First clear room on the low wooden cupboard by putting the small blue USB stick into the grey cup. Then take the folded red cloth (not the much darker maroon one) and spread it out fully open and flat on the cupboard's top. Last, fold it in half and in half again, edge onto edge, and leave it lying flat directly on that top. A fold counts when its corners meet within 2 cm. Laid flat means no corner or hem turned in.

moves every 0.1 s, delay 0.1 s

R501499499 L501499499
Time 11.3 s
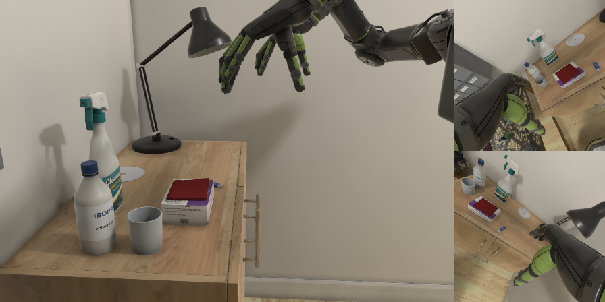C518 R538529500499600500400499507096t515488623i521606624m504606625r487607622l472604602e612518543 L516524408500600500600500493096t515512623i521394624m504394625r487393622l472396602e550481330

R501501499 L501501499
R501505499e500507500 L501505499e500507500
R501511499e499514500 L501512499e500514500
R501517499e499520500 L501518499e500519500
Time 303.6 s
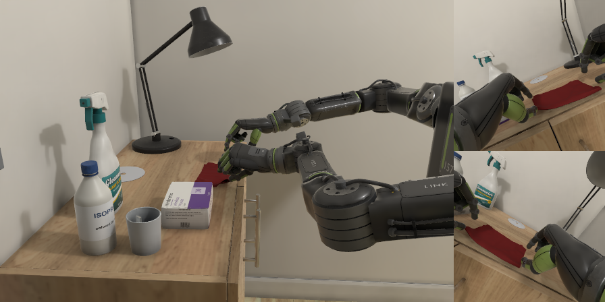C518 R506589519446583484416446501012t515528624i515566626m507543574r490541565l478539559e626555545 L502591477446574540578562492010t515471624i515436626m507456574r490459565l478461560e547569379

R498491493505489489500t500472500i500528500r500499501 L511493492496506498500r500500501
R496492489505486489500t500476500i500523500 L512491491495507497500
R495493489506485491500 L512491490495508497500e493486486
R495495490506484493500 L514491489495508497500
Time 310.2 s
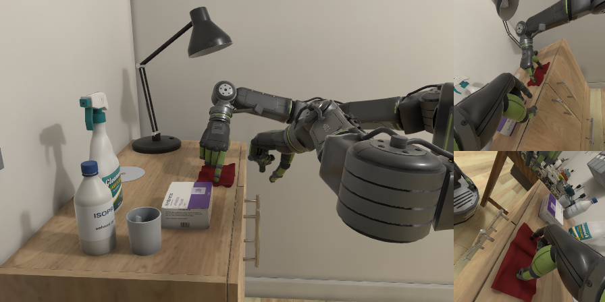C518 R496598497489599501491500400055t515500625i515595626m506544569r490541561l478540555e572565520 L524579449480594528555534424010t515471624i515436626m507456574r490460566l478461560e543541340

R500499498500496500500i500501500r500500502l501499502
R501500498500496500500m500500502r500500502
Rm500500502l500500501
Rl500500501
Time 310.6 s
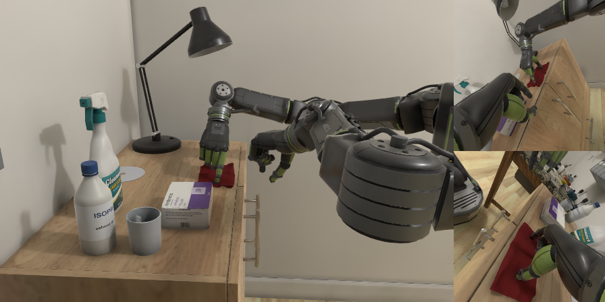C518 R496598497489599500497500400057t515498625i514596626m506543571r490541564l479539557e570564518 L524579449480594528555534424010t515471624i515436626m507456574r490460566l478461560e543541340

Rr500500501
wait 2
Rt500505500i501496500
Rt500509500i501491501m500500498r500500498l500501498
R501500498t500512500i501489501m500500497r500500497l501500497
R501501498t501510501i501490501m500500497l501501497
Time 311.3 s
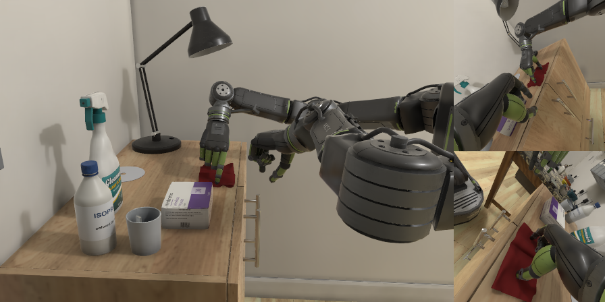C518 R496598497489599500497500400052t515501625i515593626m506544572r490541564l479539558e570564518 L524579449480594528555534424010t515471624i515436626m507456574r490460566l478461560e543541340

Rt501509500i501491500m500500497r500500497l501501498
Rm500500497r500500497l500500498
Rt500506499i500494499m500500497l500500498
Rt500507499i500492499m500500497r500501497l500500498
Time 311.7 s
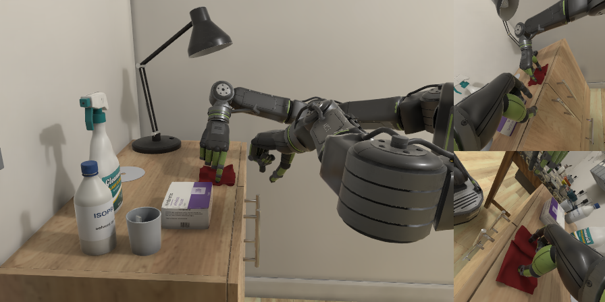C518 R496597496489599500497500400038t515511625i516584626m506544568r490541560l479540554e570564518 L524579449480594528555534424010t515471624i515436626m507456574r490460566l478461560e543541340

R500501499t500509499i500491499m500500497l500501498
Rt501511499i501488499
R501501499t501511498i501489498m500501498r499501498l500501499
Rt501511498i501489498l500501499
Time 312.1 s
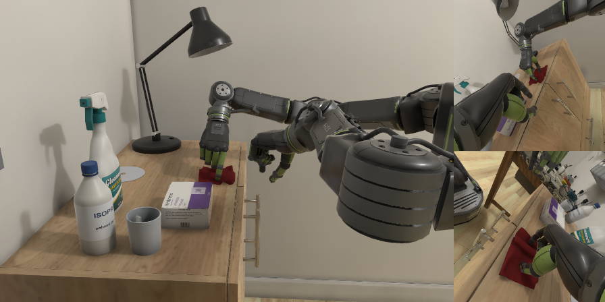C518 R496598496489599500497500400025t515520624i515575625m506544564r490541558l479541552e570564518 L524579449480594528555534424010t515471624i515436626m507456574r490460566l478461560e543541340

R501501499t501509499i501492499
R501500498i500494499r500501499
R501500498t500505500i500495500
Rt500505499i500495499
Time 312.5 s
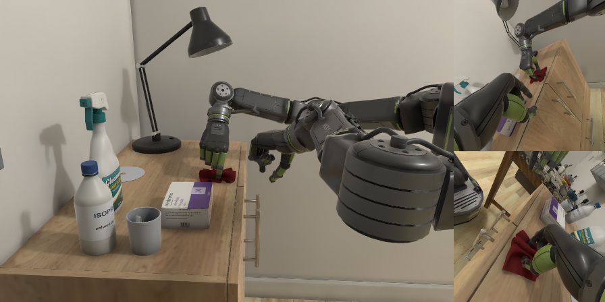C518 R496598496489599500497500400009t516531623i516564624m506545563r490542556l478542551e570565518 L524579449480594528555534424010t515471624i515436626m507456574r490460566l478461560e543541340

R501501499t500505499i500496499
R501501498t500505499i500495499
hold
Rt500504500
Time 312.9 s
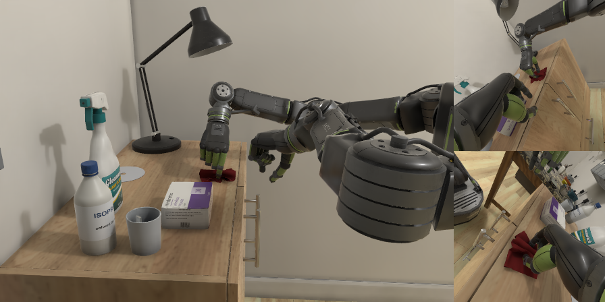C518 R496598496489599500497500400002t515535622i516559623m506545563r490543556l478542551e570565518 L524579449480594528555534424010t515471624i515436626m507456574r490460566l478461560e543541340

Rt501504500i501497500
R500501498
Rt501504499i500496499
R501501498t501505499i500496499
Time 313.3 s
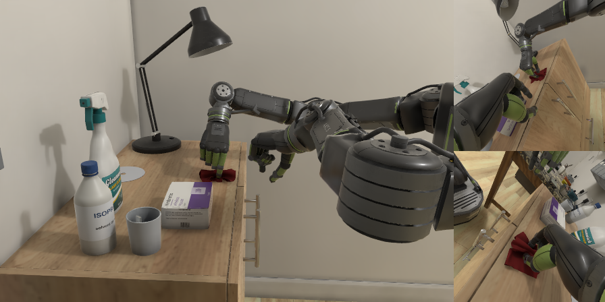C518 R496598496489599500497500400000t515537622i517557623m506544563r490543556l478542551e570565518 L524579449480594528555534424010t515471624i515436626m507456574r490460566l478461560e543541340

R501501498i500496499
hold
Rt501506499i501495499
R500501498
R500501497
Rt501507498i501494499
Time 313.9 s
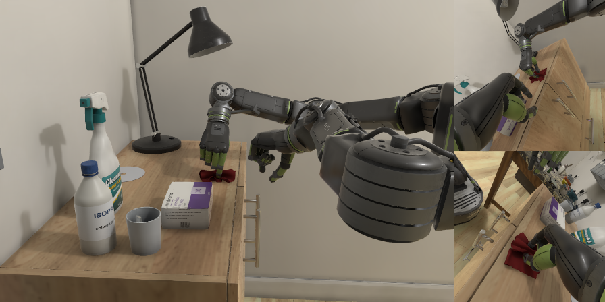C518 R496598495489599500497500400000t515538623i517556624m506544563r490543556l478542551e570565518 L524579449480594528555534424010t515471624i515436626m507456574r490460566l478461560e543541340

R501501498
hold
R501501498t501508498i501493498
hold
Rt501509498
Rt501510497
Ri500493497
R501500498
hold
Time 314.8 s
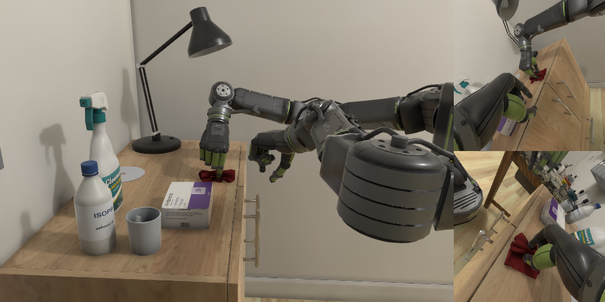C518 R496598495489599500497500400000t515538624i517556624m506545563r490543556l478542551e570565518 L524579449480594528555534424010t515471624i515436626m507456574r490460566l478461560e543541340

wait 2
Rt501503499i500498500m500500501r500500501l500500501
Rt500482504i498519504m500499505r500499502l501498503
Rt500464503i497536503m500497506r500498506l501498507
Rt500458500i498541500m500499506r500498508l500499504
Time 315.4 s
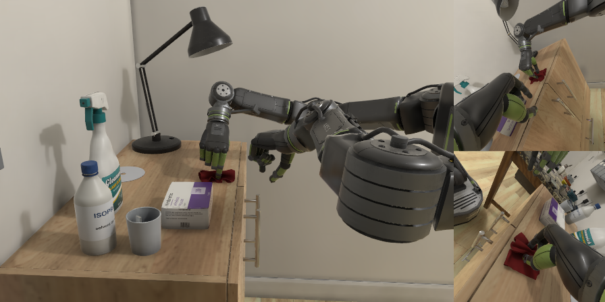C518 R496597495489599500497500400008t514531626i515563627m506544566r490542558l478541553e570565518 L524579449480594528555534424010t515471624i515436626m507456574r490460566l478461560e543541340

Rt502460494i501538494r500499507l500499502
Rt502471493i503525493m500501505l500500502
Rt502481493i503519493r500500502
R501499499t500499500i502511495
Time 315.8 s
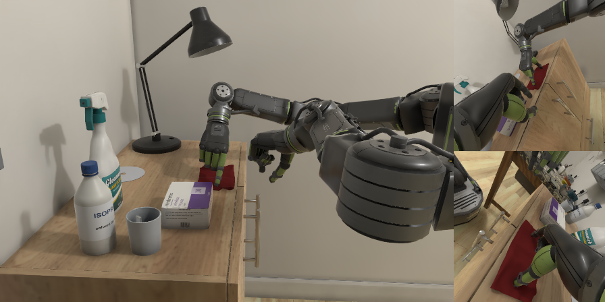C518 R496598495490599500497500400077t516483621i516607623m506543572r490540565l478540557e570565518 L524579449480594528555534424010t515471624i515436626m507456574r490460566l478461560e543541340

Rt500510504i500496502l501499502
R501499499t499523507i499481506m500500498r500500498l501500499
R500500499t499504501i498496501m500500501r499500500l500500501
Rt500514503i499487503m500500499r500500499l500500499
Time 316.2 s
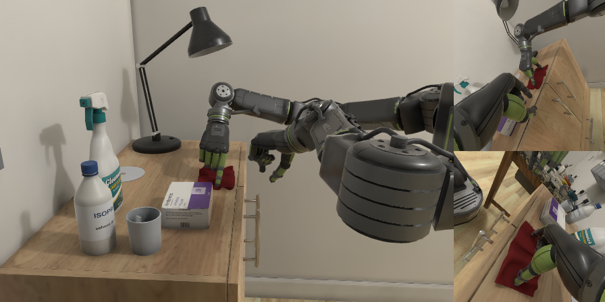C518 R496598495489599500497500400064t515492624i516600626m506543573r490540565l479539558e570565518 L524579449480594528555534424010t515471624i515436626m507456574r490460566l478461560e543541340

Rt500520503i500482503m500500497r500500497l500500498
R501502500t500515503i500487502
Rt501503501i501499500m500500497r500500497l501501497
Rt501495500i500507499m500500497r500500497
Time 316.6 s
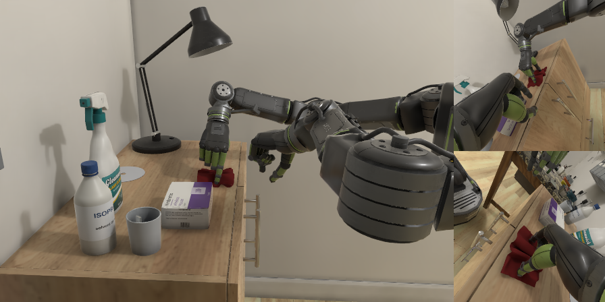C518 R496597495489599500497499400044t514506627i515585628m506543570r490540563l479540556e570565518 L524579449480594528555534424010t515471624i515436626m507456574r490460566l478461560e543541340

Rt501493499i500510498m500500497l501501498
Rt501494499i500510498m500500497r500501497l500500498
Rt501495499m500501498l500500499
Rt502496499i501507498m500501500r500501500
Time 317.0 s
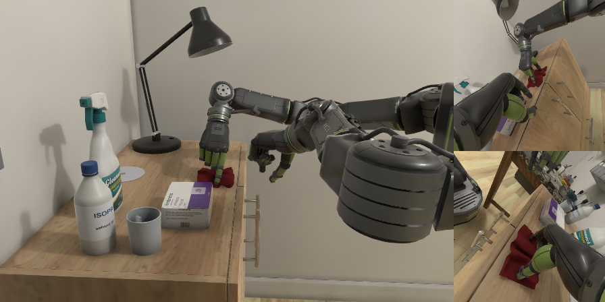C518 R496597495489599500497500400053t513499626i515591627m506543567r490541560l479540554e570565518 L524579449480594528555534424010t515471624i515436626m507456574r490460566l478461560e543541340

Rt502496499i501507498m500500502r500500502l500500502
Rm500500503
Rm500500503r500500502l500499502
Rt500498500i500506499m500500503r500500502
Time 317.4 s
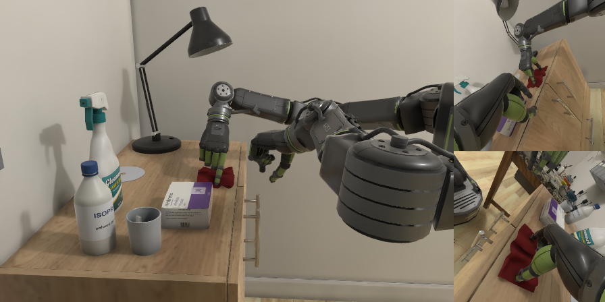C518 R496598495489599500497499400059t515495625i515594627m506544569r490541561l478540555e570565518 L524579449480594528555534424010t515471624i515436626m507456574r490460566l478461560e543541340

Ri500507498r500500502l500500502
R501502499t501496499i501508498m500500503r500500502
Rt501495499i501507498m500500503r500500502l500500502
Rt501495498m500500503r500500502
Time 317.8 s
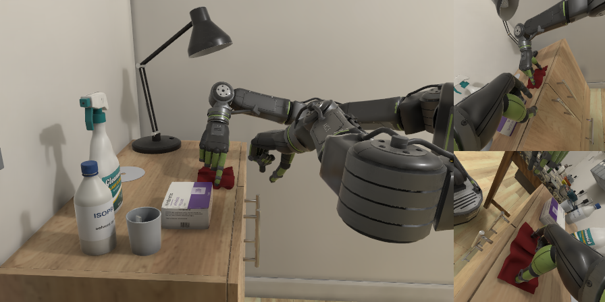C518 R496598495489599500497500400066t514492624i515602625m506544572r490541564l478540557e570565518 L524579449480594528555534424010t515471624i515436626m507456574r490460566l478461560e543541340

Rt501496499i500503499r500500502
Rt501497499i500502499l501500501
hold
Rt501499500
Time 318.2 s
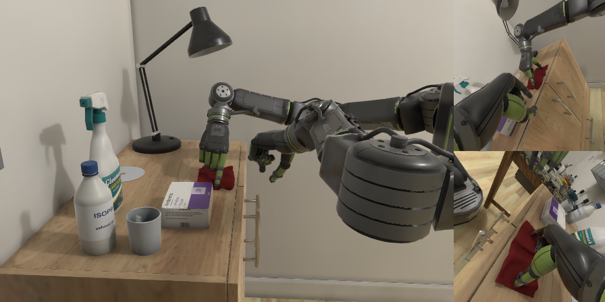C518 R496598495489599500497500400072t515487623i515605624m506544574r490541566l479540559e570565518 L524579449480594528555534424010t515471624i515436626m507456574r490460566l478461560e543541340

Rl500499501
Rt501500500i500503499
hold
Rt501501500
hold
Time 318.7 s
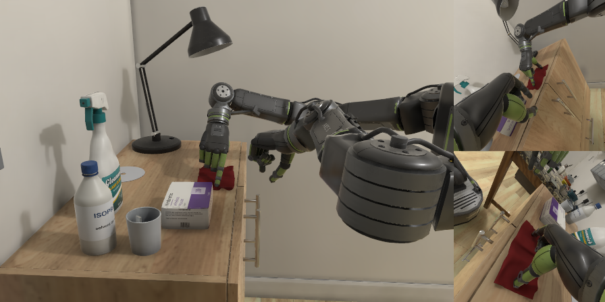C518 R496598495489599500497500400074t515486622i515607623m506544574r490541566l479539560e570565518 L524579449480594528555534424010t515471624i515436626m507456574r490460566l478461560e543541340

Rt501502501
hold
Rt500502501i500499500
hold
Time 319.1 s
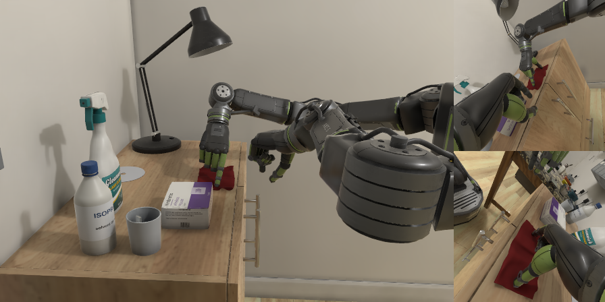C518 R496598495489599500497500400074t515486623i515607623m506544574r490541566l479539560e570565518 L524579449480594528555534424010t515471624i515436626m507456574r490460566l478461560e543541340

Rt500503501
R501499499i500499501
hold
hold
hold
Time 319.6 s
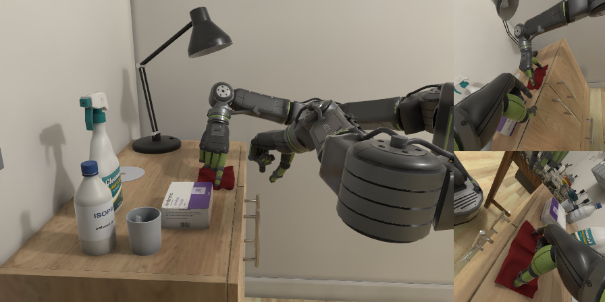C518 R496598495489599500497500400073t515487623i515607623m506544574r490541566l479539560e570565518 L524579449480594528555534424010t515471624i515436626m507456574r490460566l478461560e543541340

R500495499i500499501
R500491499t500503501
R500490497t500501500
R500491495t500505501i500495501
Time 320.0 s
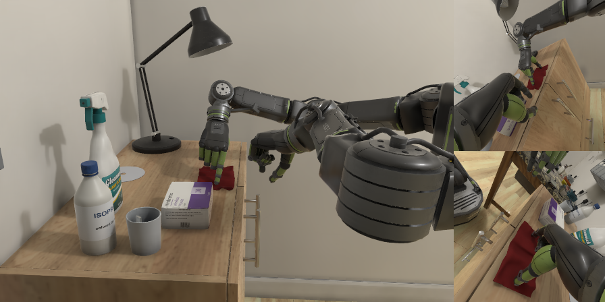C518 R496596495489599500497500400069t515489624i515604624m506544574r490541566l479539560e570564518 L524579449480594528555534424010t515471624i515436626m507456574r490460566l478461560e543541340

R500494494t500513501i500488501
R500496494t500514501i500488501
Rt500512500i500492499
Rt500510499i500492499
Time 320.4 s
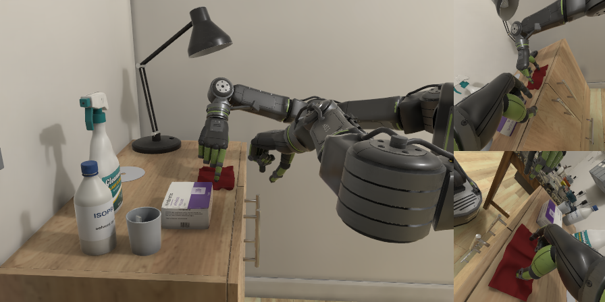C518 R495595493489599500497500400049t515503625i515591626m506544574r490541566l479539560e569564517 L524579449480594528555534424010t515471624i515436626m507456574r490460566l478461560e543541340

Rt500511500i500491500
Rt500512500i500488500
R501502499t500501500i500499500
R501505499t500507499i500493499m500500499r500500499l500501499
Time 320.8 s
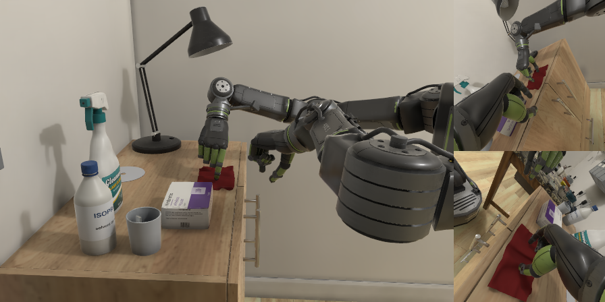C518 R495595493489599500497500400031t515516625i515579626m506544574r490541566l479539560e569564517 L524579449480594528555534424010t515471624i515436626m507456574r490460566l478461560e543541340

R501505499t500502500i500495500m499500500r500499500l500501500
R501504499i500495500
Rt500504500i500495500
Rt501516497i502484497m501500497r500501498l501500498
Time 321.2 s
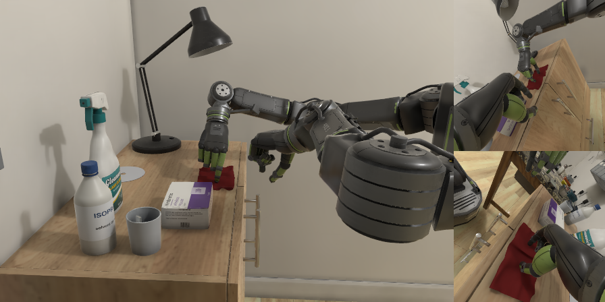C518 R495597493489599500497500400026t515518624i515575625m506544574r490540566l478540560e569565517 L524579449480594528555534424010t515471624i515436626m507456574r490460566l478461560e543541340

Rt502525494i503476494r500500497
Rt501517496i502484496m501500497r500500497l501500497
Rt500505499i500496499m500500497r500500497
Rt499497502i498504502m500500497r500500497l500500498
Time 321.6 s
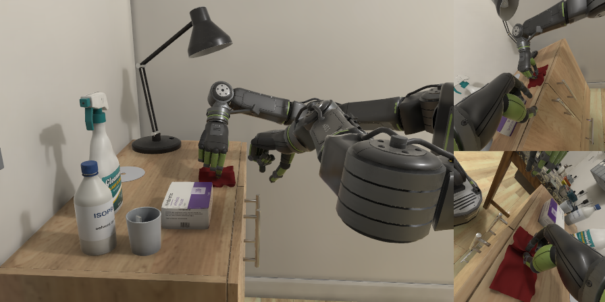C518 R495597492489599500497500400000t517539620i518554621m507544571r490540563l479540557e569565517 L524579449480594528555534424010t515471624i515436626m507456574r490460566l478461560e543541340

Rt499496502i498504502m500500497r500500497l500500498
Rt499496502i499504502m500500497r500500497l500500498
Rm500500497l500501498
Rt500497501i500503501m500500499r499502499
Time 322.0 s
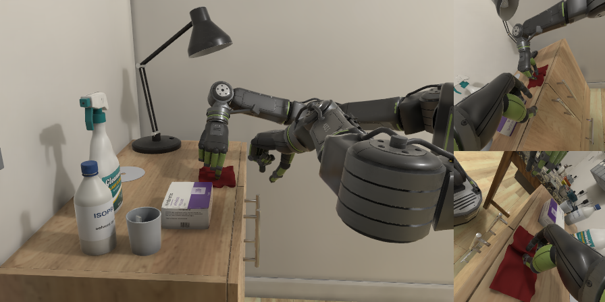C518 R495597493489599500497500400002t515535623i516559623m507544567r491540559l479540554e569565517 L524579449480594528555534424010t515471624i515436626m507456574r490460566l478461560e543541340

Rt500498501i499502501m500500501r499502500l500501500
R501497500t500497501i499503501m500500502r500501501l500500501
R501495500t500494501i499506501m499500505r500500502l500500502
R501495499t500491501i500509501m499500505r500497504l501498504
Rt500491500i500508500m500501504r500497504
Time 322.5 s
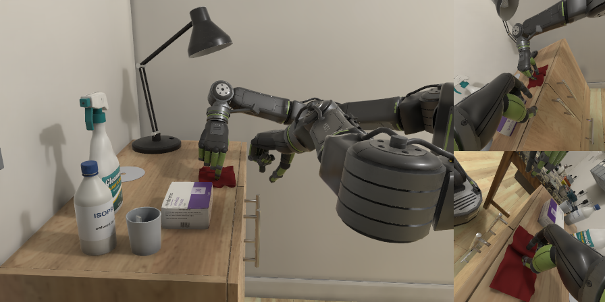C518 R495596493489599500497500400008t515530624i515563625m507544568r490541560l478541555e569565517 L524579449480594528555534424010t515471624i515436626m507456574r490460566l478461560e543541340

R501498500500498500500t500494500i500505500m500500502r500499503l501499503
R501498502500495500500m500500502l500500502
R501498504500496500500r500501501
R501499504m500500502r500501501l500500501
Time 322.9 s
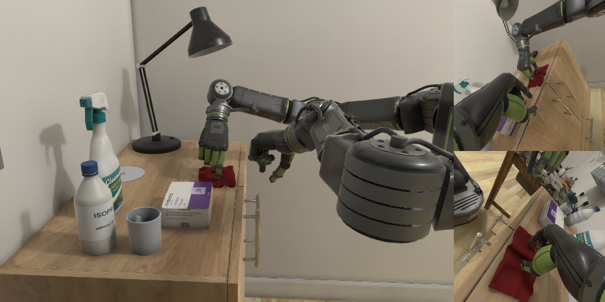C518 R495596493489599500500500400021t515522624i515571625m506544573r490539564l479539559e569564517 L524579449480594528555534424010t515471624i515436626m507456574r490460566l478461560e543541340

R501500502m500500501r500501501
R501501500r500501501
hold
hold
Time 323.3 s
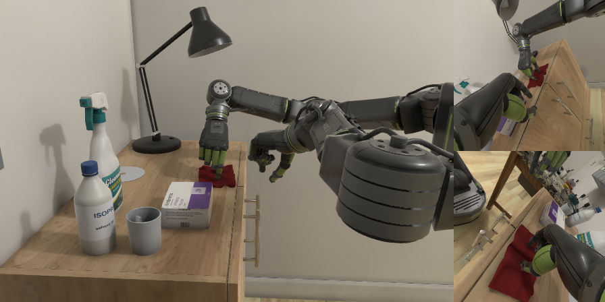C518 R496596495490599499502500400021t515521624i515572625m506544574r490540565l479539559e568564517 L524579449480594528555534424010t515471624i515436626m507456574r490460566l478461560e543541340

Rt500499500i500502500
R501500501
R501501502501499500500
R501502502
R501502500
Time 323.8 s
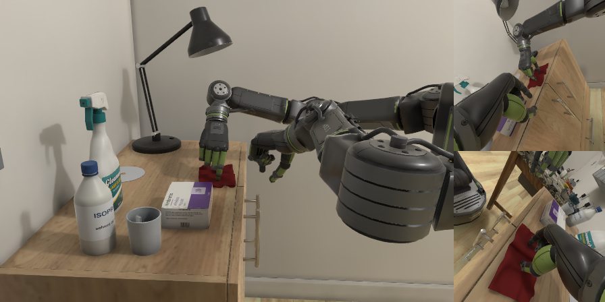C518 R496597495490599500502500400023t515521624i515573625m506544574r490540566l479539560e568564517 L524579449480594528555534424010t515471624i515436626m507456574r490460566l478461560e543541340

R501502499
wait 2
Rt500502500i499498500
Rt500505500i500496500
hold
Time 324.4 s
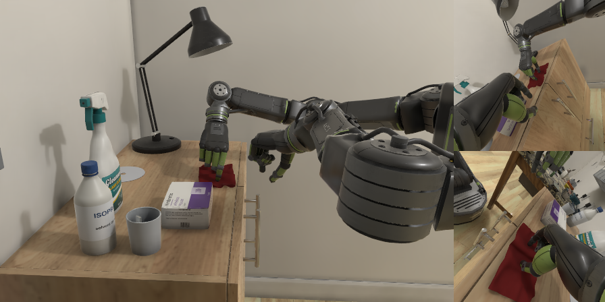C518 R496598495489599500503500400022t515521624i515573625m506544574r490540566l479539560e568564516 L524579449480594528555534424010t515471624i515436626m507456574r490460566l478461560e543541340

Rt500504500i500496500
Rt500504500i500495500
hold
Rt500504500i500495500
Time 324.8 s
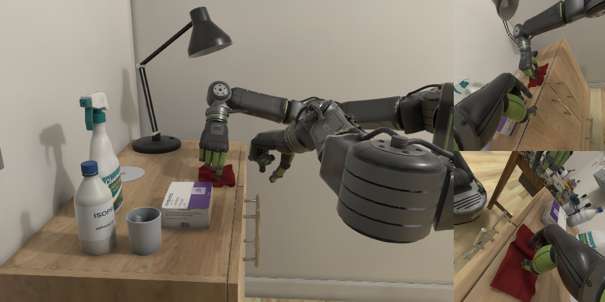C518 R496598495489599500503500400016t515526624i515570625m506544574r490540566l479539560e568564516 L524579449480594528555534424010t515471624i515436626m507456574r490460566l478461560e543541340

Rt500504500i500495500
Rt500504500i500494500
Rt500504500i500494500
Rt500504500i501493500
